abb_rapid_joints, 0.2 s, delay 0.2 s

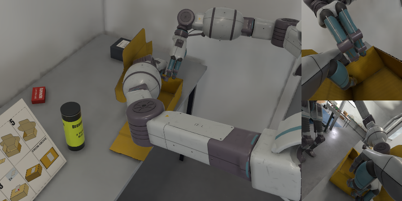R joints 74 66 -54 85 -60 81 88, 660 -418 926, 9 15 -98, -18 98 14, 26, tips 21 35 153, 30 81 155, 6 81 155. L joints 97 -5 -95 58 102 -30 -38, 736 -415 856, 11 -25 -96, -7 96 -26, 6, tips 22 -36 154, 29 -62 154, 6 -63 155. Torso joints 473. Base. Camera 205 752 1810, 33 -69 -65, -88 -47 4
T_ROB_R: MoveAbsJ [74.4,66.0,-53.9,85.0,-60.0,80.6,87.7], vmax, fine, tool0;
T_ROB_R: g_MoveTo 25.8;
T_ROB_R: Set_thumb [21.4,34.9,153.2];
T_ROB_R: Set_index [29.6,80.7,154.6];
T_ROB_R: Set_middle [6.0,81.5,154.6];
T_ROB_L: MoveAbsJ [96.6,-5.4,-94.7,57.9,101.8,-29.6,-37.8], vmax, fine, tool0;
T_ROB_L: g_MoveTo 6.3;
T_ROB_L: Set_thumb [21.6,-36.0,153.7];
T_ROB_L: Set_index [29.2,-62.4,153.8];
T_ROB_L: Set_middle [6.2,-62.9,154.8];
Set_torso [473.4];
Set_base [0.0,0.0,0.0];

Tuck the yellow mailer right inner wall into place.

T_ROB_R: MoveAbsJ [75.2,65.5,-53.7,83.3,-60.0,82.0,87.2], vmax, fine, tool0;
T_ROB_R: g_MoveTo 25.7;
T_ROB_R: Set_thumb [21.7,34.5,153.3];
T_ROB_R: Set_index [29.6,80.7,154.8];
T_ROB_R: Set_middle [6.0,80.5,154.6];
T_ROB_L: MoveAbsJ [96.4,-5.5,-94.5,57.7,101.9,-29.6,-38.2], vmax, fine, tool0;
T_ROB_L: g_MoveTo 0.0;
T_ROB_L: Set_thumb [22.2,-40.0,153.0];
T_ROB_L: Set_index [29.1,-59.0,152.5];
T_ROB_L: Set_middle [6.3,-61.1,153.7];
Set_base [-0.1,0.1,0.0];
